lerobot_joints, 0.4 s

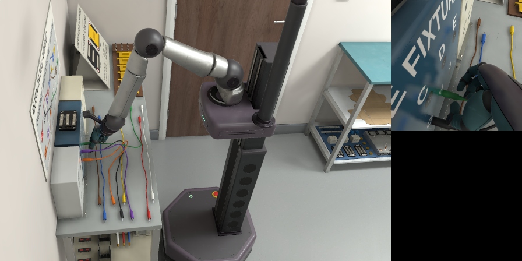R joints -5 64 2 95 91 -28 15, 606 -14 51, 48 21 -85, -4 -96 -26, 11, tips 17 29 107, 18 66 108, 7 43 74, -10 41 65, -21 39 58. Torso joints 857. Base. Camera 494 1208 1295, -20 -70 -68, -98 17 11
{"j1.pos": -5.4, "j2.pos": 63.7, "j3.pos": 2.0, "j4.pos": 95.1, "j5.pos": 91.0, "j6.pos": -28.4, "j7.pos": 14.6, "grip.pos": 11, "thumb_x.pos": 17.2, "thumb_y.pos": 28.8, "thumb_z.pos": 106.6, "index_x.pos": 17.7, "index_y.pos": 65.6, "index_z.pos": 107.9, "middle_x.pos": 6.6, "middle_y.pos": 43.2, "middle_z.pos": 73.8, "ring_x.pos": -9.7, "ring_y.pos": 41.1, "ring_z.pos": 64.5, "little_x.pos": -21.3, "little_y.pos": 39.1, "little_z.pos": 58.4, "t1.pos": 857.4, "forward.pos": 0.0, "left.pos": 0.0, "turn_left.pos": 0.0}

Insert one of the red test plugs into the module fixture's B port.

{"j1.pos": -5.4, "j2.pos": 58.3, "j3.pos": 0.2, "j4.pos": 101.9, "j5.pos": 87.6, "j6.pos": -28.9, "j7.pos": 5.9, "grip.pos": 12, "thumb_x.pos": 17.4, "thumb_y.pos": 28.4, "thumb_z.pos": 106.7, "index_x.pos": 17.4, "index_y.pos": 66.1, "index_z.pos": 107.8, "middle_x.pos": 6.6, "middle_y.pos": 43.1, "middle_z.pos": 73.8, "ring_x.pos": -9.7, "ring_y.pos": 40.1, "ring_z.pos": 65.5, "little_x.pos": -21.6, "little_y.pos": 39.4, "little_z.pos": 59.3, "t1.pos": 857.4, "forward.pos": 0.1, "left.pos": 0.0, "turn_left.pos": 0.0}
